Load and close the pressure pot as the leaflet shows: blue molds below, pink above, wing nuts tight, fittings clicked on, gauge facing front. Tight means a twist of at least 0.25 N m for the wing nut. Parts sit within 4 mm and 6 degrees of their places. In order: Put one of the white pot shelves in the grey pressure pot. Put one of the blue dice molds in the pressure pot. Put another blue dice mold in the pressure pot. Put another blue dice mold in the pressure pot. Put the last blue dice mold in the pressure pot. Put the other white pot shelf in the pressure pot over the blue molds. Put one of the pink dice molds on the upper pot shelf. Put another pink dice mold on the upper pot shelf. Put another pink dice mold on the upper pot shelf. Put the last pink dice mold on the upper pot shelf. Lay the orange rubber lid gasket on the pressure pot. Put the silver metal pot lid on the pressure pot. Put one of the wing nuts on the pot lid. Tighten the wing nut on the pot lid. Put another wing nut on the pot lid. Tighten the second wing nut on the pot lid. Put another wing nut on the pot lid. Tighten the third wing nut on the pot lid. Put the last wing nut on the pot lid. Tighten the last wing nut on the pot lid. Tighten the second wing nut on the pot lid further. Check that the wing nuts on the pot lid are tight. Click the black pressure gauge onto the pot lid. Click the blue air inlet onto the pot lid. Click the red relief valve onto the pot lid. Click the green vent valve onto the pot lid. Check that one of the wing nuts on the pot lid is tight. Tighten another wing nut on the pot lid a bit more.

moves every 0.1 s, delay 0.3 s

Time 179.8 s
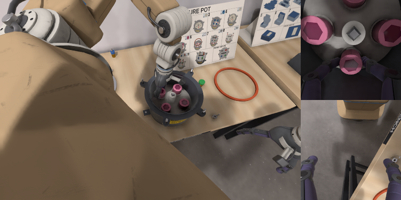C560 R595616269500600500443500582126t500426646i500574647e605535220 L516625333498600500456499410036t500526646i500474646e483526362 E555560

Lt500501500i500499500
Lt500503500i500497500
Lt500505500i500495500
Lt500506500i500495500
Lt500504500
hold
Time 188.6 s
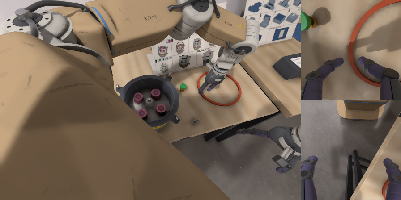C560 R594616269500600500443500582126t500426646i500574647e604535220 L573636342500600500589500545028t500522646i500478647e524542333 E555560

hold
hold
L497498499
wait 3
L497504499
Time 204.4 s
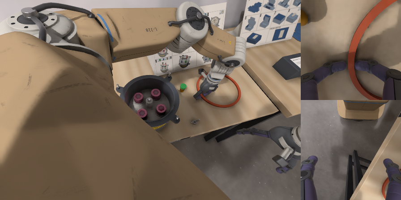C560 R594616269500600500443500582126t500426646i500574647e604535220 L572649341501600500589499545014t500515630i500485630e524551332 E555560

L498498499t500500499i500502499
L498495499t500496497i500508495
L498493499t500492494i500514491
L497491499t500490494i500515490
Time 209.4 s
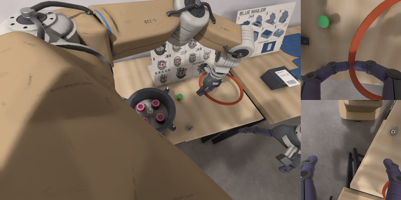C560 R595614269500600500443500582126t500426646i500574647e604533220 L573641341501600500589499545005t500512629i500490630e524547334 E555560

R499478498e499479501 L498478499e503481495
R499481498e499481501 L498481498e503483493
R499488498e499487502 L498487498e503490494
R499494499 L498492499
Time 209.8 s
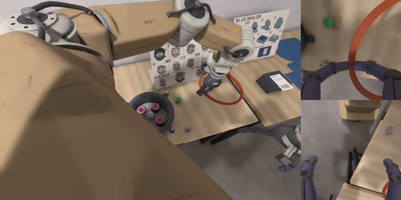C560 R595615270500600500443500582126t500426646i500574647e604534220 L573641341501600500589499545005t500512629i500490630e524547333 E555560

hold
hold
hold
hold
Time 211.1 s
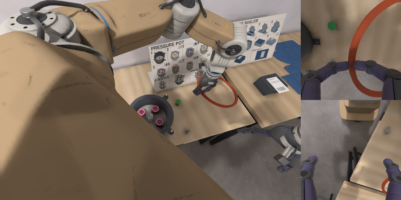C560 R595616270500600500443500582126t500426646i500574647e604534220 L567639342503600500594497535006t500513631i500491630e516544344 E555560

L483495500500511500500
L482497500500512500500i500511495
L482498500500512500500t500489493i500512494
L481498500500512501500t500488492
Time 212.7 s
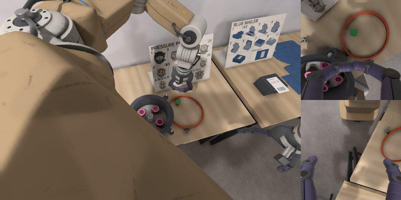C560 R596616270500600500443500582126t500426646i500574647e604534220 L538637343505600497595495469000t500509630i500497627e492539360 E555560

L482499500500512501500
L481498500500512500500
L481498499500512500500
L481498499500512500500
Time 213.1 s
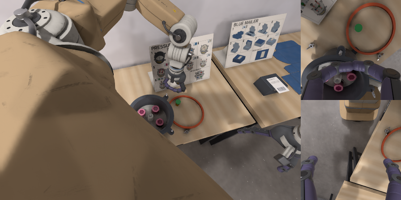C560 R596616270500600500443500582126t500426646i500574647e605534220 L530637343504600497586495449000t500509630i500497627e485538363 E555560

L482499500500512500500e488496503
L481499500500512500500
L482499499500512500500
R499498498 L482499499500513500500
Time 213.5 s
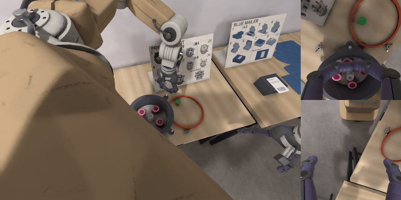C560 R596616270500600500443500582126t500426646i500574647e605534220 L523637344503600496577495436000t500509630i500497627e479537364 E555560

L482499500500513500500
L482499500500512500500
Re500500502 L482499500500511500500e482505501
L481499499500512500500e481506500
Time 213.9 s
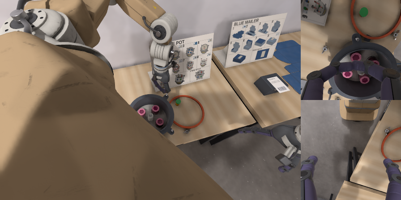C560 R596615270500600500443500582126t500426646i500574647e605534220 L514637344503600495562494421000t500509630i500497627e471536365 E555560

L481499498500512500500
L482499499500512500500
L482500500500512500500
L484503500500511500500
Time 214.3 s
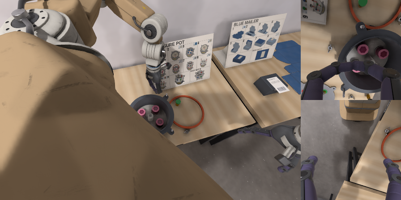C560 R596616270500600500443500582126t500426646i500574647e605534220 L507638345503600495549494413000t500509630i500497627e464538365 E555560

L486507499500510500500
L490512499500507500500
L495515499
L498515498500501500500
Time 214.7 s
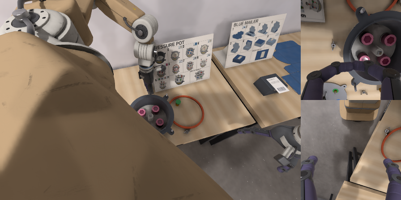C560 R596616270500600500443500582126t500426646i500574647e605534220 L499639345502600494531494405000t500509630i500497627e456539365 E555560

L499513498
L500510499
L499507499
L499503499
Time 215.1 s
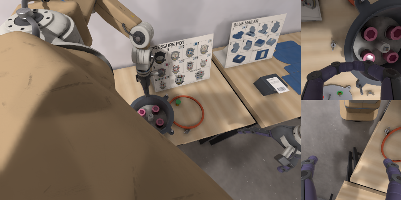C560 R596616270500600500443500582126t500426646i500574647e605534220 L497646345501600494526494404000t500509630i500497627e457542365 E555560

hold
hold
hold
hold
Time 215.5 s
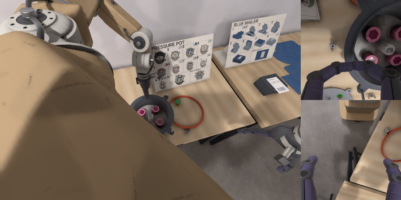C560 R596616269500600500443500582126t500426646i500574647e605534220 L497649345501600494526494404000t500509630i500497627e458543365 E555560

L501498498
L502498498
hold
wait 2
Lt500491495i500511496
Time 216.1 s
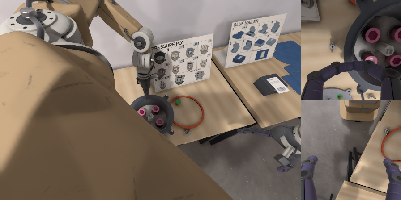C560 R596616270500600500443500582126t500426646i500574647e605534220 L498649345501600494526494404000t500509630i500497627e458543365 E555560

Lt500511509i500491512
Lt500545515i500453521
Lt500575504i500411506
Lt500577487i500418494
Lt500547484i500443481
Lt500522486i500473484
Lt500508494
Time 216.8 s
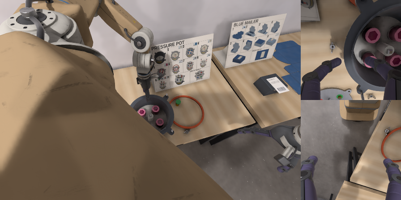C560 R596616270500600500443500582126t500426646i500574647e605534220 L498649345501600494526494404077t500550646i500457649e458543365 E555560

hold
L501496499t500489509i500512507
L502492499t500494504i500509506
L505486498t500498502i500503502
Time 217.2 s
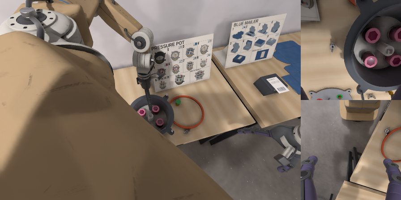C560 R596616270500600500443500582126t500426646i500574647e605534220 L498649345501600494526494404126t500600627i500399630e458543365 E555560

L510481498t500496504i500504503
L519482498501500500500t500497503i500503502
L530488498502500501500t500494504i500503501
L538494498502500501500i500502501
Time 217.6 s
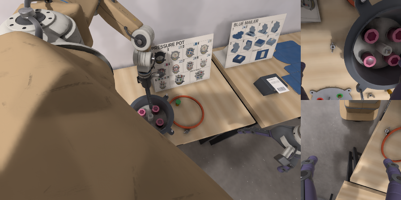C560 R596616269500600500443500582126t500426646i500574647e605534220 L500645345502600494526493404126t500596631i500406634e459541365 E555560

L543497498502500501500i500502501e549497496
L546498496
L546498495502500500500
L544500495503501500500
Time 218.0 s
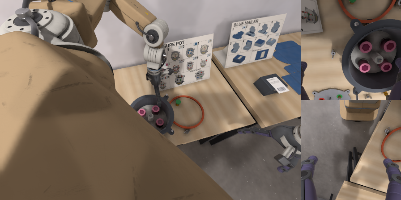C560 R596616270500600500443500582126t500426646i500574647e605534220 L511641345501600496526496404126t500590636i500410636e470540365 E555560

L543503495
L540510494502500500500
L538518492
L536522491
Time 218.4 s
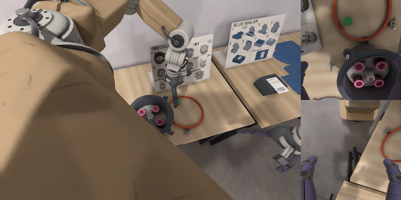C560 R595617270500600500443500582126t500426646i500574647e605535220 L533642344500600499525499403126t500589636i500411637e494541359 E555560

L532523491
L527521492
L522519493
L516514495
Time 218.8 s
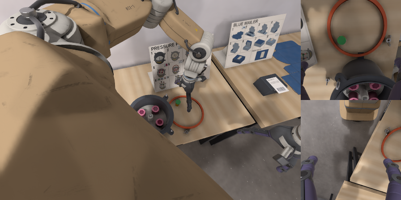C560 R595617270500600500443500582126t500426646i500574647e604535220 L549651341499600499526500403126t500589636i500411637e509549349 E555560

L511510496
L507505497
L502501498
hold
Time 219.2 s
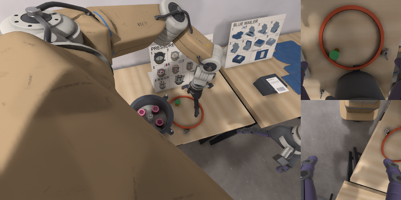C560 R595617270500600500443500582126t500426646i500574647e604535220 L557658339499600499526500403126t500589636i500411637e515554342 E555560

hold
hold
hold
hold
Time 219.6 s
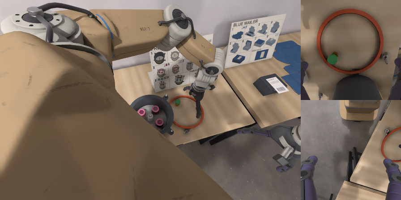C560 R595617270500600500443500582126t500426646i500574647e604535220 L560660338500600500526500403126t500589636i500411637e517556340 E555560

L498499500
hold
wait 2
R499500499e499502501 L497500499e502502499
R499506499e499508501 L497506499e502507499
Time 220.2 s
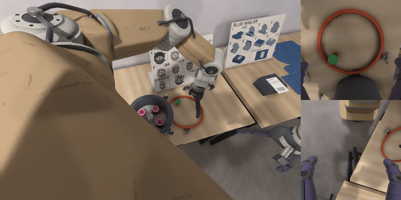C560 R595617270500600500443500582126t500426646i500574647e604535220 L559660339500600500526500403126t500589636i500411637e517556340 E555560

R499514498e499515501 L498514499e502515498
R499520498e499521501 L499520499e503521496
R499524498e499524502 L499524499e504524494
R499522499e499522502 L499521499e503522495
R499518499e499519501 L499517499e502520497
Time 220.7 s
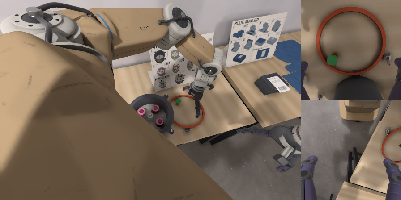C560 R595617270500600500443500582126t500426646i500574647e604536220 L559661339500600500526500403126t500589636i500411637e517556340 E555560

R499515498e500517501 L499514499e502517499
R499517498e500519501 L498517499e503519498
R500516499e499518501 L499516499e503519498
R499516499e499518501 L499516498e502519498
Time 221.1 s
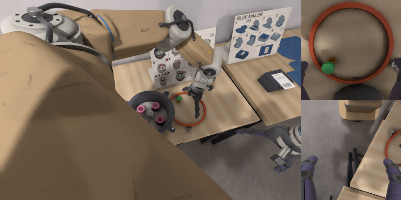C560 R595618270500600500443500582126t500426646i500574647e604537220 L559662339500600500526500403126t500589636i500411637e517557339 E555560

R499511498e500515501 L499511499e502515500
R499505498e500509501 Le502508500
hold
hold
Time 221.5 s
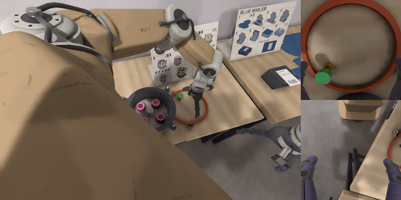C560 R595618269500600500443500582126t500426646i500574647e604536220 L559662339500600500526500403126t500589636i500411637e517556340 E555560

hold
hold
L500504498
L500509498
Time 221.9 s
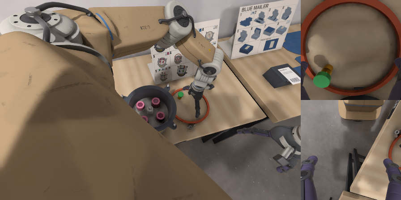C560 R595616269500600500443500582126t500426646i500574647e604535220 L559660339500600500526500403126t500589636i500411637e517554340 E555560

L500510499
L499510498
L499508498
L499506498
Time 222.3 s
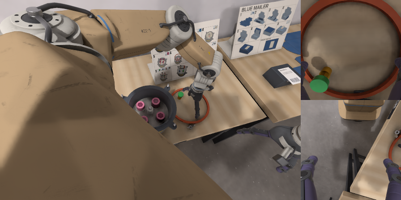C560 R595617269500600500443500582126t500426646i500574647e604535220 L559663339500600500526500403126t500589636i500411637e517556339 E555560

L498504499
L498503499
Lt500501499i500501501
Lt500498501i500506503
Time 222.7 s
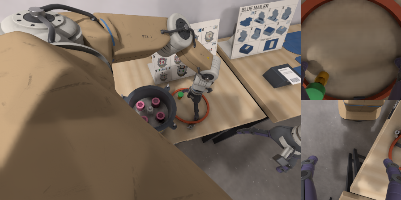C560 R595617269500600500443500582126t500426646i500574647e604535220 L559667338500600500526500403126t500589636i500411637e518559336 E555560

Lt500494503i500512506
Lt500490505i500518508
Lt500491505
Lt500498501i500508504
Lt500508494i500491496
Lt500514490i500482490
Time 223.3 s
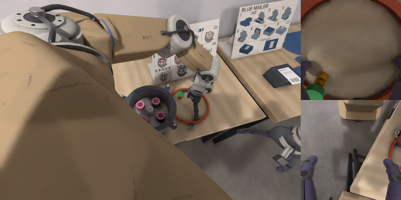C560 R595617269500600500443500582126t500426646i500574647e604535220 L559667339500600500526500403126t500588636i500414638e518560336 E555560

Lt500515489i500481488
Lt500509493i500486489
Li500492493
Lt500507495i500491492
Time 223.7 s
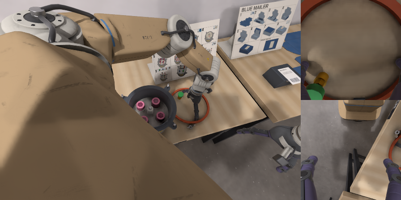C560 R595617270500600500443500582126t500426646i500574647e604535220 L559668339500600500526501403126t500596630i500404634e518560336 E555560

Lt500507494i500490491
Lt500508493i500488490
Lt500509492i500487489
Lt500510492i500486488
Lt500511491i500486486
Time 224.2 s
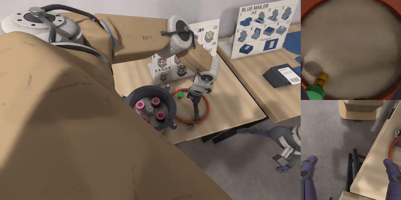C560 R595617269500600500443500582126t500426646i500574647e604535220 L559668339500600500526500403126t500597630i500403633e518560336 E555560

Lt500512490i500485485
Lt500513489i500483483
Lt500513488i500482481
Lt500514487i500481480
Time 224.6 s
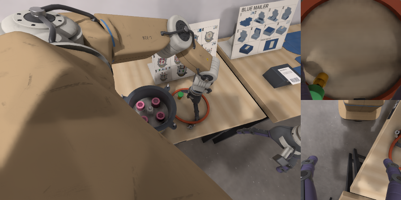C560 R595617269500600500443500582126t500426646i500574647e604535220 L559668339500600500526500403126t500597630i500404635e518560336 E555560

Lt500514486i500480478
Lt500515485i500480476
Lt500516485i500479475
Lt500517485i500479474
Lt500517484i500481475
Lt500518484i500482477
Lt500518483i500483478
L499496499i500483478
L499495499t500518482i500483477
L499493500t500518482i500482477
L499491501i500481476
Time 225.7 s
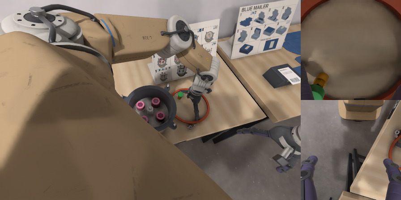C560 R595617269500600500443500582126t500426646i500574647e604535220 L559668339500600500526500403126t500598629i500405635e518560336 E555560

L499491501t500518482i500481476
L498492501i500481476
L498491501t500518481i500481475
L499491501i500480475
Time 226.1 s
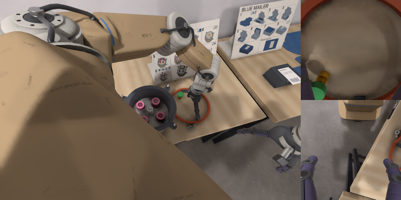C560 R595617269500600500443500582126t500426646i500574647e604535220 L559666339500600500526500403126t500599628i500406637e518558337 E555560

Lt500518481i500480475
Li500480475
Li500480475
Li500480475
